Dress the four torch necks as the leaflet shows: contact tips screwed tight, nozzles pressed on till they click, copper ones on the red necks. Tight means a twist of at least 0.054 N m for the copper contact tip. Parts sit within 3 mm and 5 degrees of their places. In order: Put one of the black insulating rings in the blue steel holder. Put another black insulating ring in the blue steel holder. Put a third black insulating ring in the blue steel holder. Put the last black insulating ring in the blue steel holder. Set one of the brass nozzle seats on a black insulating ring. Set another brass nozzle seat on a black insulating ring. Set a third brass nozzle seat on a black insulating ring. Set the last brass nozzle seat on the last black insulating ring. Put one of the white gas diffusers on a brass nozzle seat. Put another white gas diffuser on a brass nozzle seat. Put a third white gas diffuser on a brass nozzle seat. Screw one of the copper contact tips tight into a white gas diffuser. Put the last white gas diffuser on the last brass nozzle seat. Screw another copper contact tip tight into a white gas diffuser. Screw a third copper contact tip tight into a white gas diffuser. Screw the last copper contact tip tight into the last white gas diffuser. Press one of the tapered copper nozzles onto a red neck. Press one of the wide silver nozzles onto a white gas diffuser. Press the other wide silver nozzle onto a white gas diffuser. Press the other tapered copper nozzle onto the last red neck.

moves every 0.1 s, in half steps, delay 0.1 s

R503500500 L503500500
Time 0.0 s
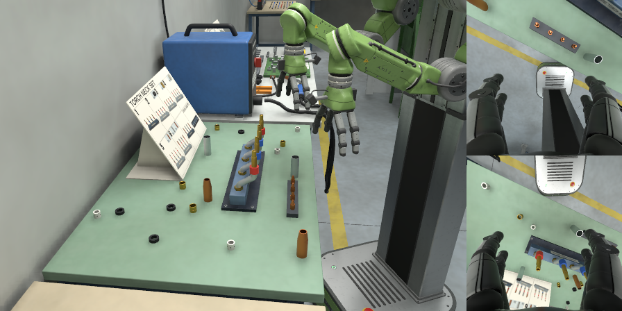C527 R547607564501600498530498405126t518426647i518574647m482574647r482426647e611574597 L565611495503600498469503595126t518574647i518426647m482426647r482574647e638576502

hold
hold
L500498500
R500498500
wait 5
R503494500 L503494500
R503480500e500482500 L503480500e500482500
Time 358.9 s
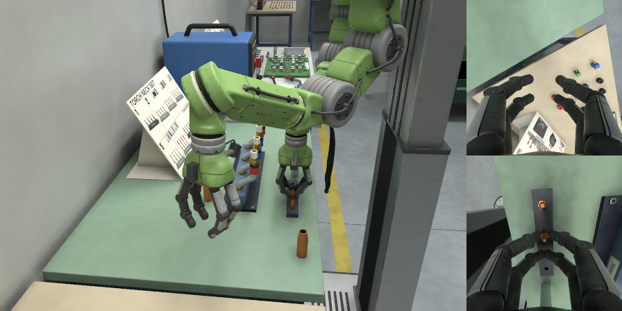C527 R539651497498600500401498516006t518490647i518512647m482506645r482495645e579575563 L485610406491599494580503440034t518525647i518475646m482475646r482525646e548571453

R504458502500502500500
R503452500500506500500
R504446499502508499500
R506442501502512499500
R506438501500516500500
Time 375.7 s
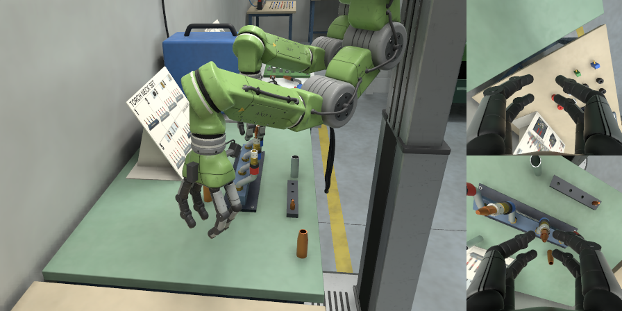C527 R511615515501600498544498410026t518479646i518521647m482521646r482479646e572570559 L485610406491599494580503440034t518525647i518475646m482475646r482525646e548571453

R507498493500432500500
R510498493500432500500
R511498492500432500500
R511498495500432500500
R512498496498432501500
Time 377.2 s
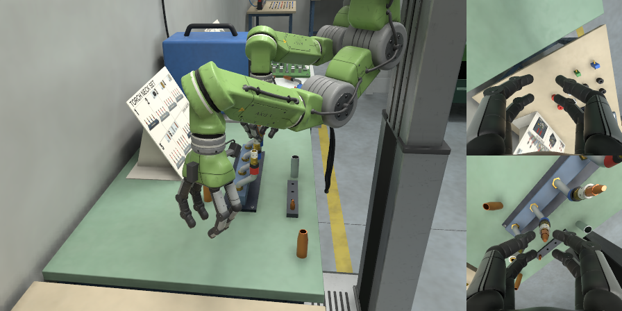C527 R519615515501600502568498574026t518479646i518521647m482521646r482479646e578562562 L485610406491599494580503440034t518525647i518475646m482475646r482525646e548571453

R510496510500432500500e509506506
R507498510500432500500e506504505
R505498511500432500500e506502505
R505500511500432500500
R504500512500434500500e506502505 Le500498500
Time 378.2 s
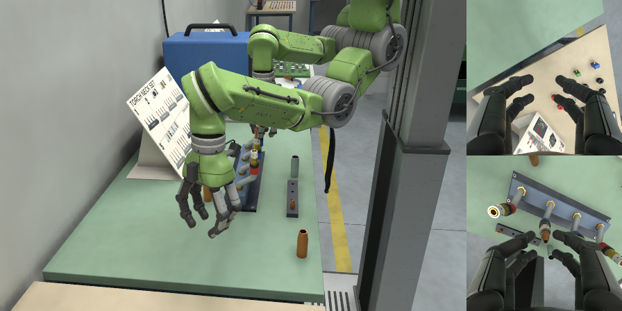C527 R519615520499600502466498594026t518479646i518521647m482521646r482479646e580564564 L485610406491599494580503440034t518525647i518475646m482475646r482525646e548571453

hold
R501498502
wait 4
R504498502
hold
R502500503t500502500i500496499m500498500r500502500
Rt500504500i500494499m500496500r500504500
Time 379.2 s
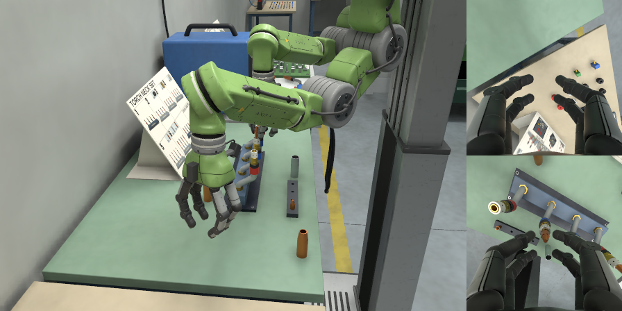C527 R519615520499600502464498593025t518479646i518521647m482521646r482480646e580564564 L485610406491599494580503440034t518525647i518475646m482475646r482525646e548571453

Rt500504500m500496500r500504500
Rt500504500i500495500m500496500r500504500
Rt500504500i500496500m500496500r500505500
Rt500504500i500496500m500496500
Rt500504500i500496500m500496500r500505500
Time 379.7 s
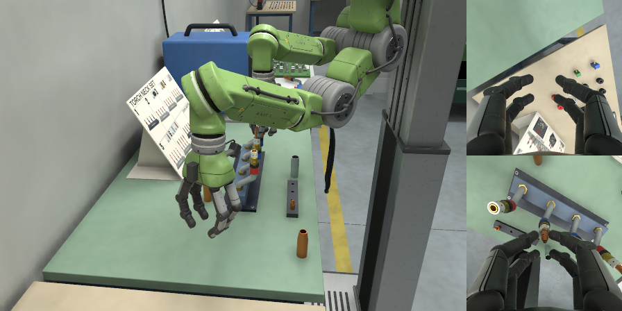C527 R518615520499600502464498593012t518486646i518514646m482515646r482486646e580564564 L485610406491599494580503440034t518525647i518475646m482475646r482525646e548571453

Rt500504500i500501500m500495500r500505500
Rt500504500i500501500r500505500
Rt501500500m500495500r500505500
Rt500499500m500495500r500505500
Rm500495500r500505500
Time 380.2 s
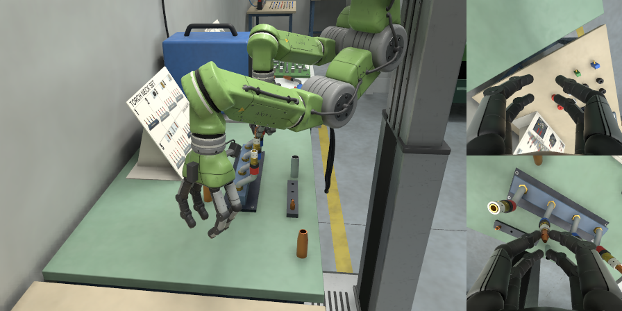C527 R519615520499600502464498593011t519488647i518515647m482509647r482493647e580564564 L485610406491599494580503440034t518525647i518475646m482475646r482525646e548571453

Rt500501500i500499500m500498500r500501500
Rt500508497i500490496m500491495r500509495
R503498500500502500500t500514494i500481491m500482490r500518490
R503498500500508500500t500518491i500475488m500477486r500524486
R502498499498516501500
R502498499498526501500t500516492m500478488r500522487
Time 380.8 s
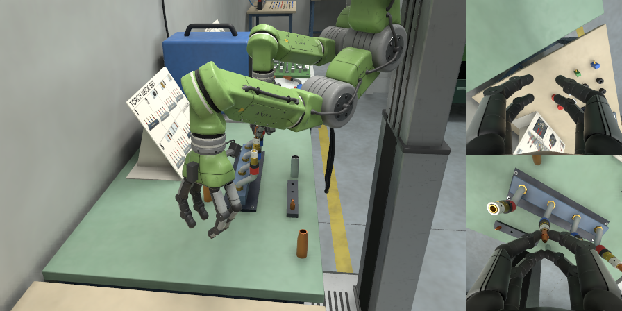C527 R519615520499600502468498595006t518490646i518512646m482506645r482495646e580565564 L485610406491599494580503440034t518525647i518475646m482475646r482525646e548571453

R502500496500534500500i500477489
R501500494500542500500
R501500494500548500500
R501500494500550500500
R501500494500550500500
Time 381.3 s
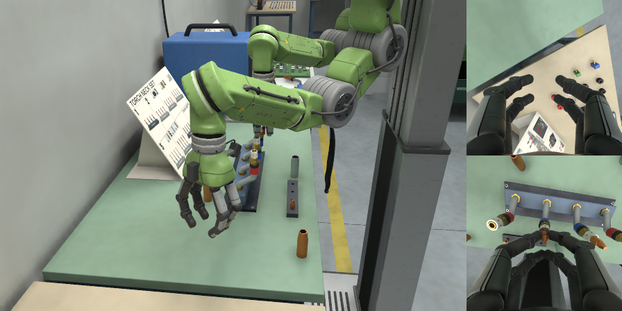C527 R519615519500600502505498600005t518490646i518512646m482506645r482495645e579567564 L485610406491599494580503440034t518525647i518475646m482475646r482525646e548571453

R501500494500550500500
R499500496500550500500
R499500496500552500500
R499500496500550500500
R498498497500550500500
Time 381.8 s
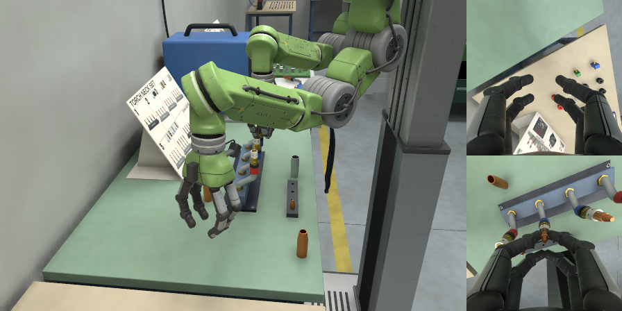C527 R519615516501600502551498586005t518490646i518512646m482506645r482495645e577570562 L485610406491599494580503440034t518525647i518475646m482475646r482525646e548571453

R496498498500550500500
R496498498500552500500
R496498498501552502500
R496500498501550502500
R496500501500550500500
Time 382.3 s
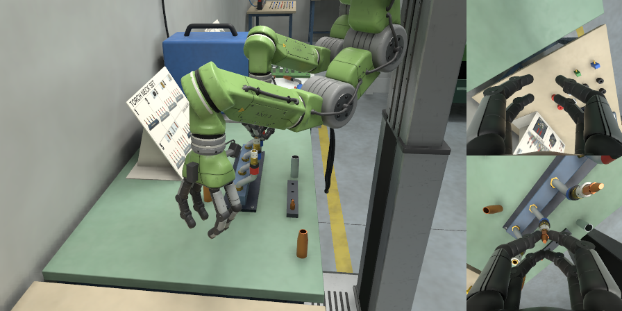C527 R518615515501600502585498552005t518490646i518512646m482506645r482495645e575572560 L485610406491599494580503440034t518525647i518475646m482475646r482525646e548571453

R496500501500550500500
R494500502500550500500
R495498503500550500500
R495498503500550500500
R495498503498550501500 L502498503
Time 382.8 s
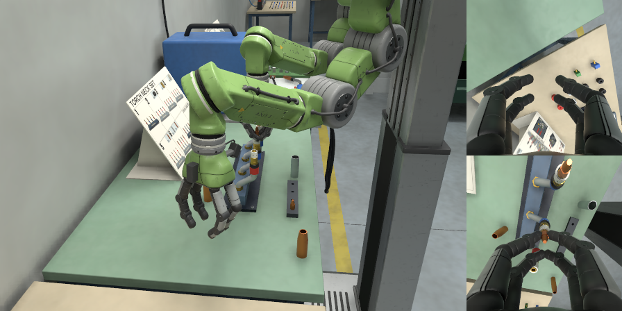C527 R516615514502600501600498507005t518490646i518512646m482506645r482495645e573574559 L485610406491599494580503440034t518525647i518475646m482475646r482525646e548571453

R495498503500550500500
R496500505500550500500
R496500505500550500500
R497500507500550500500
R497500507500550500500
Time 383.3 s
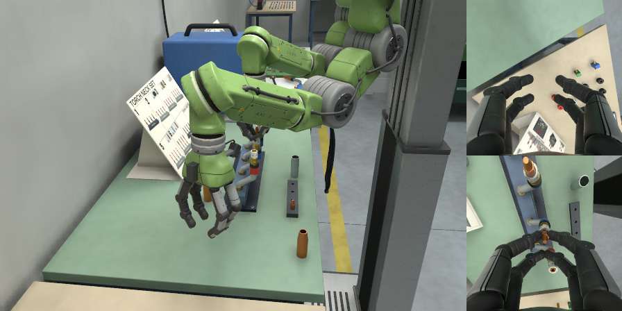C527 R513615514502600500592498461005t518490646i518512646m482506645r482495645e572577558 L485610406491599494580503440034t518525647i518475646m482475646r482525646e548571453

R497498507500550500500e497498500
R499498508500550500500e500492500
R500498507500550500500e500496500
R500498507500550500500e500498500
R500498507500550500500e500498500
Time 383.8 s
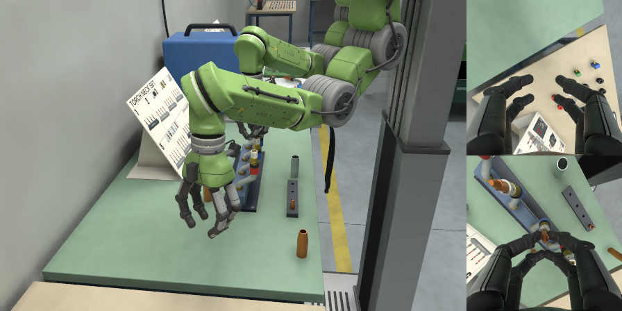C527 R512615515502600499563498422005t518490646i518512646m482506645r482495645e571576558 L485610406491599494580503440034t518525647i518475646m482475646r482525646e549571453

R501498509500550500500
R501498509500552500500
R501500509500552500500e501498502 Le499502498
R501498509500550500500
R503498508500550500500
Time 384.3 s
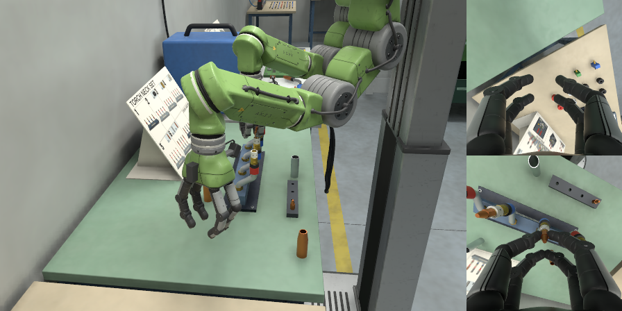C527 R510615517501600498520498402005t518490646i518512646m482506645r482495645e572576559 L485610406491599494580503440034t518525647i518475646m482475646r482525646e549571453

R504498509500550500500
R506498508500550500500
R506498508500550500500
R507498510500550500500
R507498510500550500500
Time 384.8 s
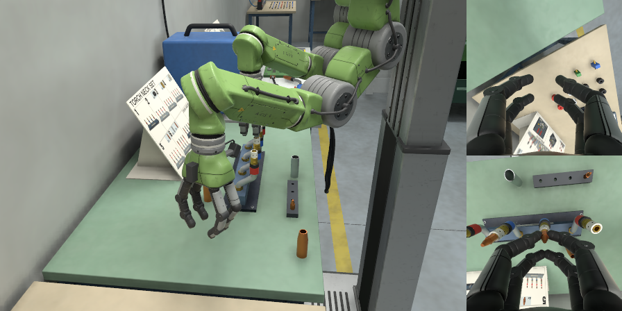C527 R510615519500600498472498404005t518490646i518512646m482506645r482495645e572579559 L485610406491599494580503440034t518525647i518475646m482475646r482525646e549571453

R507498510500550500500
R507498510500550500500
R508498509500550500500
R508500509500550500500
R507500507500550500500
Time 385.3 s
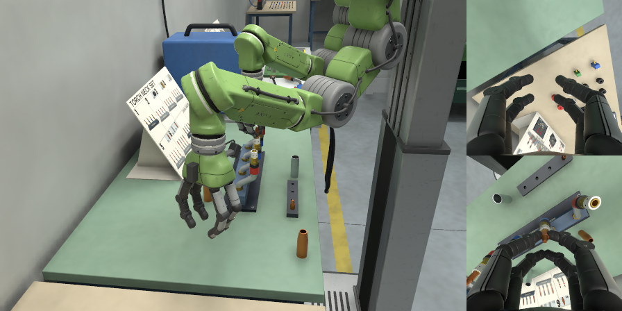C527 R511615521499600498431498428005t518491646i518512646m482506645r482495645e573581560 L485610406491599494580503440034t518525647i518475646m482475646r482525646e549571453

R509500506500550500500
R509500506500550500500
R509500503500550500500
R509500503500550500500
R509500503500550500500
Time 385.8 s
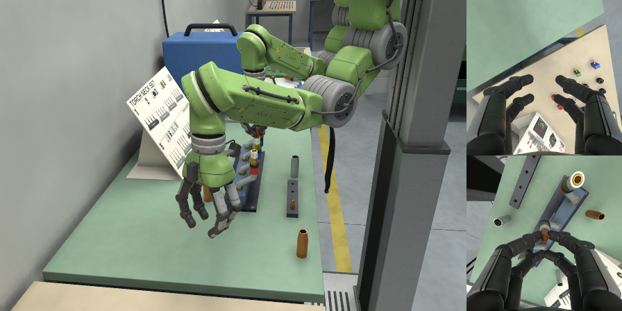C527 R513615522498600499405498468005t518491646i518512646m482506645r482495645e575582561 L485610406491599494580503440034t518525647i518475646m482475646r482525646e548571453

R511500502500550500500
R508498501500544500500
R507498500500538500500
R507500500500530500500
R506500501500520500500
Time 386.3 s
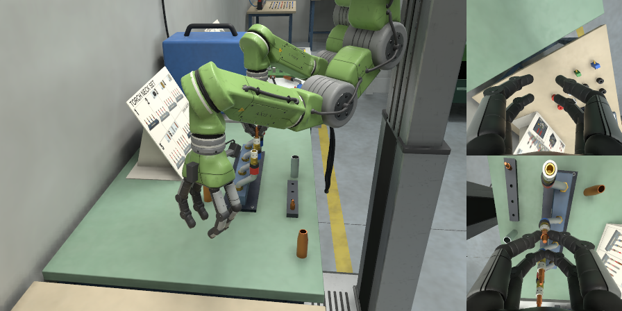C527 R514615523498600500400498509005t518491646i518512646m482506645r482495645e576582561 L485610406491599494580503440034t518525647i518475646m482475646r482525646e548571453

R503500500500510500500
R503500500
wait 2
Rt500508496i499488495m500488494r500512494
Rt500501500i500499500m500499500r500501500
Rt500499500i500501500m500501500r500499500
Rt500499500i500501500m500501500r500499500
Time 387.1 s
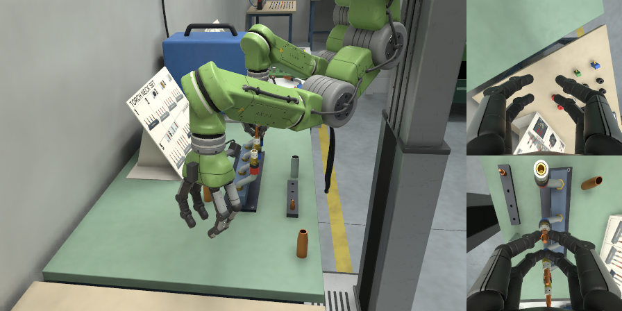C527 R515615523498600500401498516009t518489646i518514646m482508646r482493646e576582562 L485610406491599494580503440034t518525647i518475646m482475646r482525646e548571453

Rt500498499i500502499m500502499r500498499
Rt500497500i500502500m500502500r500498500
Rt500490500i500509500m500511500r500488500
Rt500492501m500512501r500487501
Ri500505500
Ri500501500
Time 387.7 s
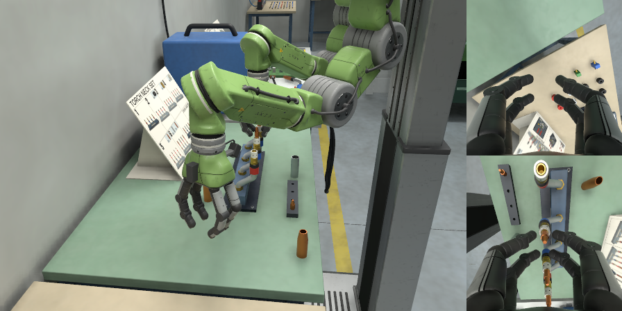C527 R515615523498600500401498516026t518480647i518522646m482519646r482482646e576582561 L485610406491599494580503440034t518525647i518475646m482475646r482525646e548571453

R501498502500494500500i500499500
R500498503500486500500m500501500r500499500e501492502
R498500504500472500500
R497500502498458501500
R496500501498448501500
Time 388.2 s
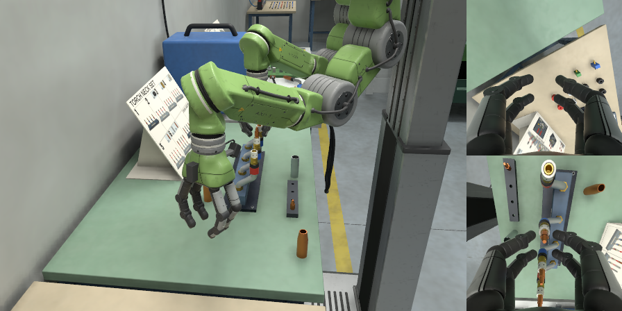C527 R514615522498600499400498495026t518479647i518521646m482521646r482479647e576580561 L485610406491599494580503440034t518525647i518475646m482475646r482525646e549570453

R494498502500438500500
R493498500500434500500
R492498499500432500500
R492498499500432500500
R495498496500432500500
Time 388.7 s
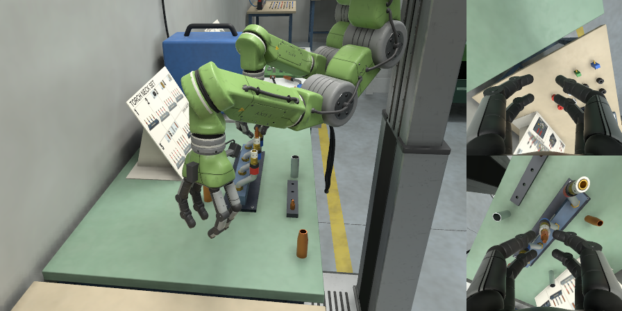C527 R511615521499600499421499438026t518479647i518521646m482521646r482479647e574578561 L485610406491599494580503440034t518525647i518475646m482475646r482525646e549570453

R495498493498432501500
R495500493498432501500
R497500495500432500500
R498500494500432500500
R499498491498432501500
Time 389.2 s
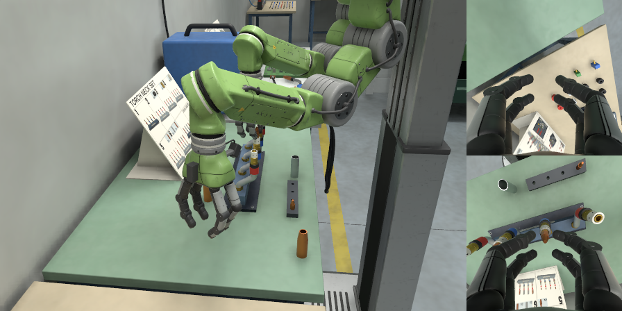C527 R510615519501600498475499403026t518479647i518521646m482521646r482479647e573575560 L485610406491599494580503440034t518525647i518475646m482475646r482525646e549570453

R500498490498432501500
R501498492501432502500
R504498492501432502500
R504500492500432500500
R504498492500432500500
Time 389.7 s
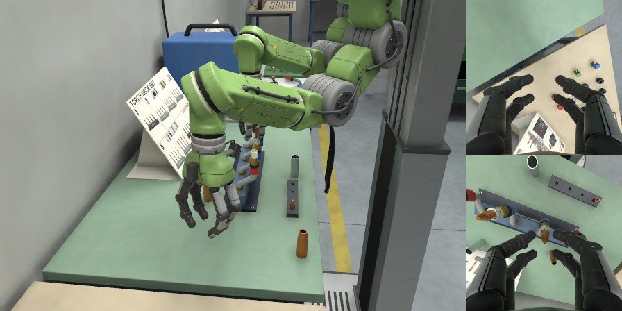C527 R511615516501600499538499408026t518479647i518521646m482521646r482479647e572573559 L485610406491599494580503440034t518525647i518475646m482475646r482525646e549570453

R506496491500432500500
R509498492500432500500
R510498493498432501500
R509498496498432501500
R512500496500432500500
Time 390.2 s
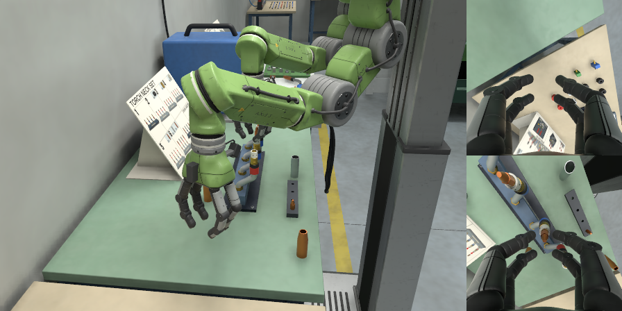C527 R513615514502600499586498449026t518479647i518521646m482521646r482479647e573570559 L485610406491599494580503440034t518525647i518475646m482475646r482525646e549570453

R512500499500432500500
R513498498500432500500
R513498498500432500500
R513498501500432500500
R511498502500434500500
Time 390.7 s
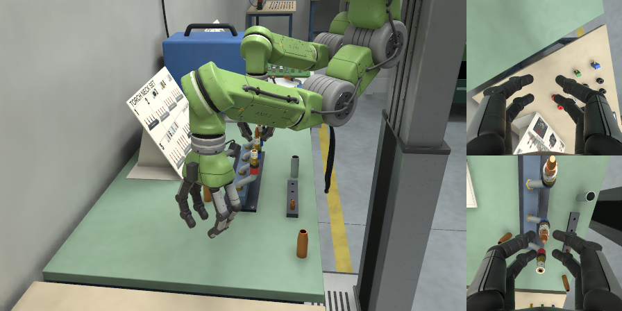C527 R516615514502600501599498512026t518479647i518521646m482521646r482479647e575567560 L485610406491599494580503440034t518525647i518475646m482475646r482525646e549570453

R512500504500434500500
R513500505500432500500
R513498505500432500500
R513500508500432500500
R510500508500432500500
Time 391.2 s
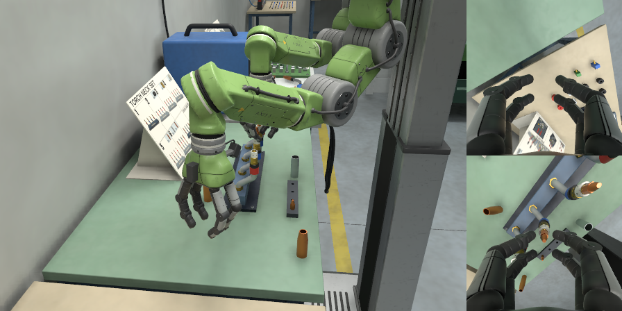C527 R518615515501600502572498569026t518479647i518521646m482521646r482479647e577565562 L485610406491599494580503440034t518525647i518475646m482475646r482525646e549570453

R508500509500432500500
R510500510500430500500
R507498510498432501500
R508498511500432500500e509498506
R506500513500432500500e506500505
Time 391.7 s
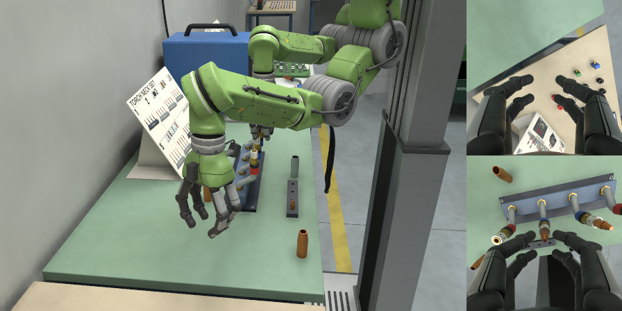C527 R519615518500600502516498599026t518479647i518521646m482521646r482479647e580563564 L485610406491599494580503440034t518525647i518475646m482475646r482525646e548570453

R504500512500436500500e505500504
R501498512500442500500e504502502
R501500509500454500500e501502502
R499500506500466500500
R501498504500480500500
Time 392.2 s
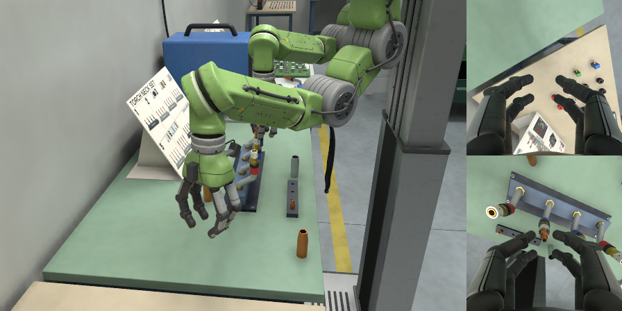C527 R519615520499600502468498595026t518479647i518521646m482521646r482479647e581563565 L485610406491599494580503440034t518525647i518475646m482475646r482525646e548571453

R502498503500492500500
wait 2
R503500500
hold
R504498499
R504498499t500504500i500498500m500498500r500503500
Rt500506500i500496500m500495500r500505500
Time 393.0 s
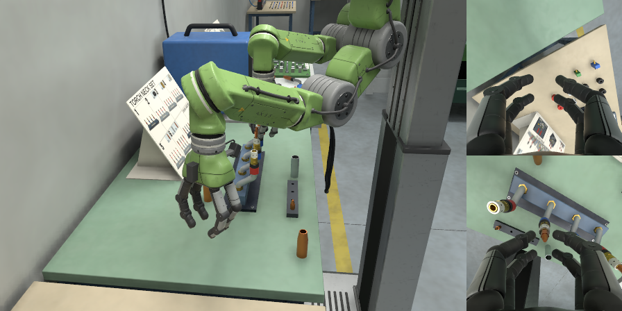C527 R519615520499600502464498593026t518479647i518521646m482521646r482479647e581562565 L485610406491599494580503440034t518525647i518475646m482475646r482525646e548571453

Rr500505500
Rt500506500i500496500m500495500r500505500
Rt500506500i500496500m500495500r500505500
Rt500506500i500496500m500495500r500505500
Rt500506500i500496500m500495500r500505500
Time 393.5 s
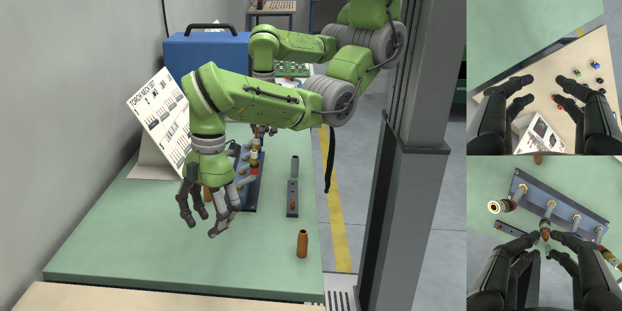C527 R519615520499600502464498593011t518489647i518516646m482514647r482486647e581562565 L485610406491599494580503440034t518525647i518475646m482475646r482525646e548571453

Rt500501500i500501500m500495500r500505500
Ri500501500m500495500r500505500
Rm500495500r500505500
Rm500495500r500505500
Rt500508497i500491497m500493496r500508496
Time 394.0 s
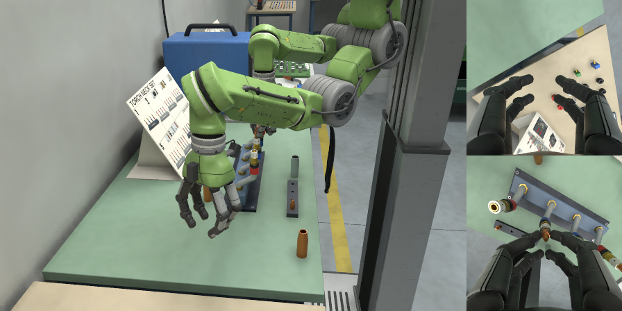C527 R519615520499600502464498593010t518490647i518516647m482507647r482493647e581562565 L485610406491599494580503440034t518525647i518475646m482475646r482525646e548571453

Rt500514494i500482493m500484491r500516491
R502500499500508500500t500519490i500475488m500477486r500523485
R502498499500516500500i500477489m500478488r500522487
R503498498500526500500i500476489m500478488
R502498496500534500500
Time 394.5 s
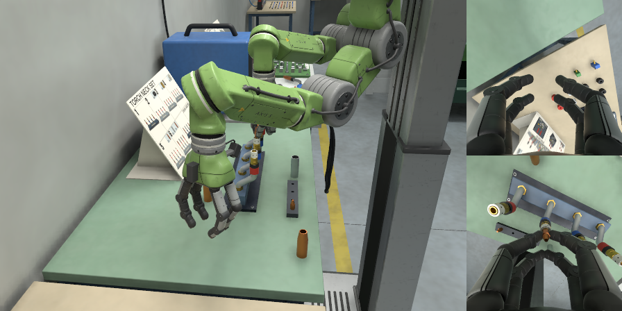C527 R519615520499600502475498597005t518493646i518514646m482506645r482495645e580563565 L485610406491599494580503440034t518525647i518475646m482475646r482525646e548571453

R502498496498542501500
R502498496498548501500
R500498497500550500500
R500498497500552500500
R500498497500552500500
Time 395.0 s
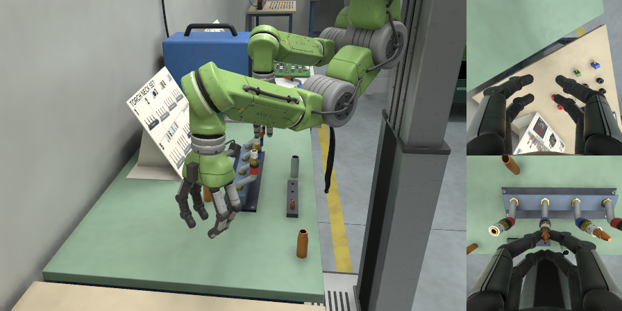C527 R519615518500600502519498598005t518492647i518513646m482506645r482495645e579565564 L485610406491599494580503440034t518525647i518475646m482475646r482525646e549571453

R498498497500552500500
R498500497501552502500
R499500498501550502500
R497500500500550500500
R497500500500552500500
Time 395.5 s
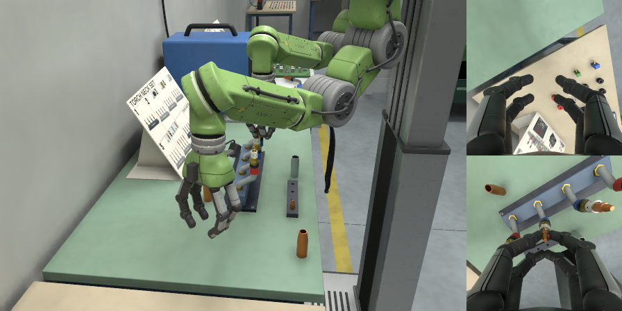C527 R519615515501600501562498578005t518492647i518513646m482506645r482495645e577568562 L485610406491599494580503440034t518525647i518475646m482475646r482525646e549571453

R496500501500552500500
R496500501500552500500
R497500502500550500500
R497500502500550500500
R497500502500552500500
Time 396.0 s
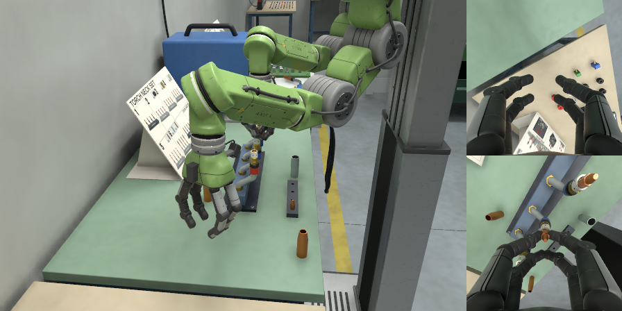C527 R517615514501600501591499540005t518491647i518513646m482506645r482495645e575570561 L485610406491599494580503440034t518525647i518475646m482475646r482525646e549571453

R497500502500552500500
R498502504502552499500
R498502504502550499500
R499502506500550500500
R499500506500552500500
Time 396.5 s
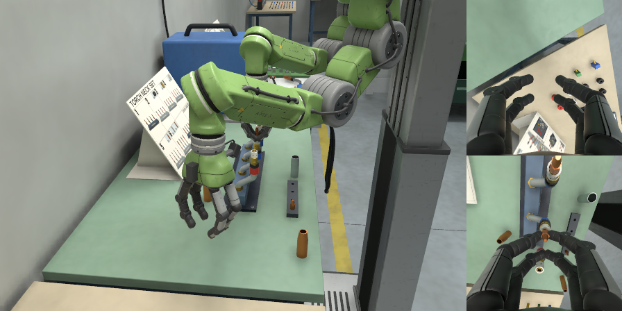C527 R515615513501600500600499494005t518491647i518513646m482506645r482495645e574573559 L485610406491599494580503440034t518525647i518475646m482475646r482525646e549571453

R499500506499552498500
R499500506499552498500
R500500507500552500500
R500500507500550500500i499479490
R500500507502550499500
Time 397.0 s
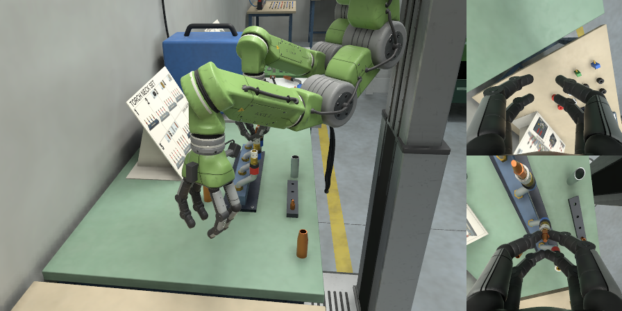C527 R513615514501600499585499448005t518491647i518513646m482506645r482495645e572575559 L485610406491599494580503440034t518525647i518475646m482475646r482525646e549571453

R500500507502552499500
R502500506499552498500
R503500508499552498500
R503498508500550500500
R503498508500550500500e501498502 Le499502498
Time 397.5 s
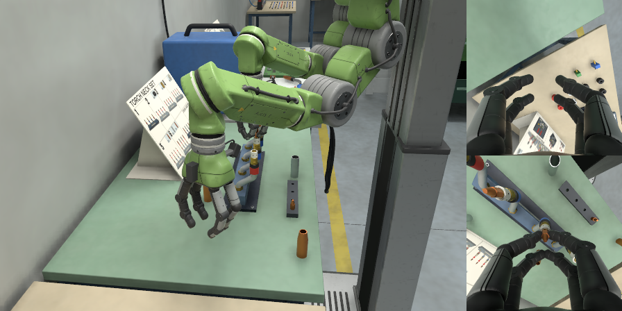C527 R511615515501600499552499414005t518491647i518513646m482506645r482495645e571577558 L485610407491599494580503440034t518525647i518475646m482475646r482525646e549571453

R503498508500552500500e502496503
R506500508499552498500i499478490e501500502
R506500508499552498500i499478490e501502502
R506500508500550500500i499478490e502500503
R507500507500550500500i499478490e504500502
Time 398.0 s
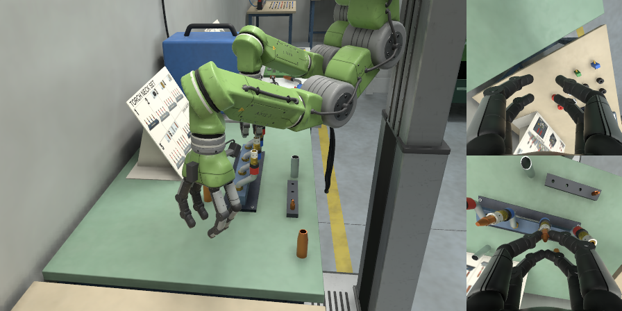C527 R510615517500600499506499400005t518491647i518513646m482506645r482495645e572576559 L485610407491599494580503440034t518525647i518475646m482475646r482525646e549571453

R507500507499552498500i499478489e502502503
R507500507499552498500i499478489e504500502
R509500506500550500500i498478490e505500504
R509500506500550500500i498478490e505500504
R509498506500550500500i498478490e505500504
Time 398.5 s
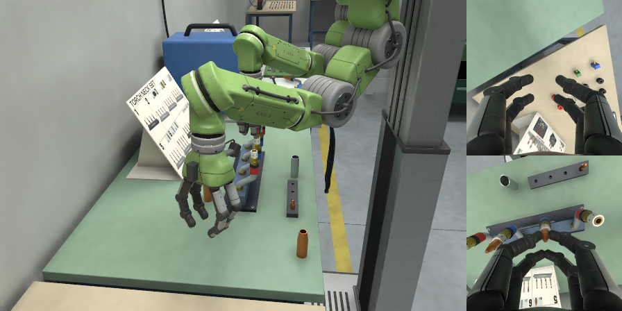C527 R510615520499600499459498409005t518491647i518513646m482506645r482495645e573577560 L485610407491599494580503440034t518525647i518475646m482475646r482525646e549571453

R511498505500552500500i498478489e505500504
R511500505499552498500t501519491i498478489e506500505
R509500503499550498500i498478489e506500505
R509500503500550500500t501518491i498478489e508502504
R512500504500550500500i498478489e508502504
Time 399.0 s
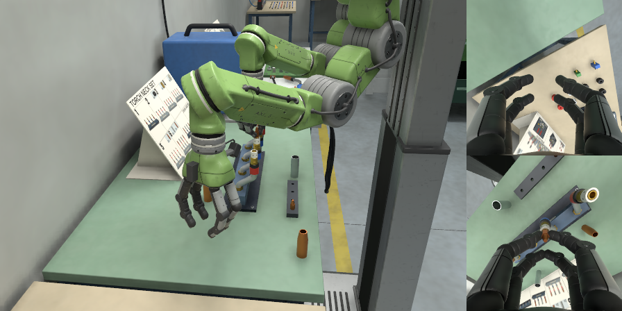C527 R511615522499600499421498438005t518492647i518513646m482506645r482495645e575577561 L485610407491599494580503440034t518525647i518475646m482475646r482525646e549571453

R511500502500552500500i498478489e508500504
R511500502500552500500i498477489e508500504
R510498500500550500500i498477489
R510498500500550500500i498477489
R510498498498550501500i498477489
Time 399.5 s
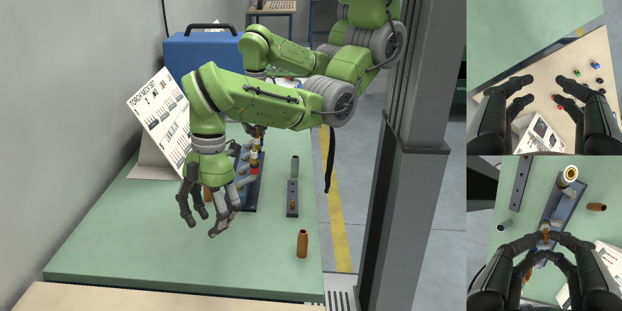C527 R513615523498600500402498482005t518492647i518513646m482506645r482495645e576577562 L485610407491599494580503440034t518525647i518475646m482475646r482525646e548571453

R509498499498546501500i498477489
R509498499500538500500i498477489
R506498498500528500500i498477489
R503500498500520500500i498477489
R503500498500512500500i498477489
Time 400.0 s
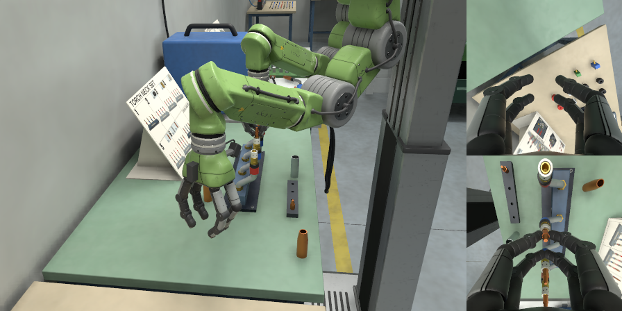C527 R515615523498600500401498514005t518492647i518513646m482506645r482495645e577579562 L485610407491599494580503440034t518525647i518475646m482475646r482525646e548571453

Ri498478489
Ri498477489
Ri498477489
Rt500514493i498483492m500483491r500516491
Rt500505498i499494498m500494498r500506498
Rt500499500i500501500m500501500r500499500
Rt500499500i500501500r500499500
Rt500498500i500501500m500502500r500499500
Rt500498500i500502500m500502500r500498500
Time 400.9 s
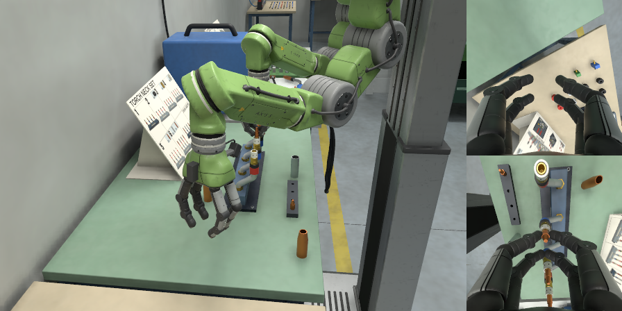C527 R515615523498600500401498516009t518490647i518515646m482508646r482493646e577579562 L485610407491599494580503440034t518525647i518475646m482475646r482525646e548571453

Rt500494500i500506500m500506500r500493500
Rt500489499i500510500m500511500r500487500
Rt500491499i500508500m500511500
Ri500503500
Ri500499500r500496500
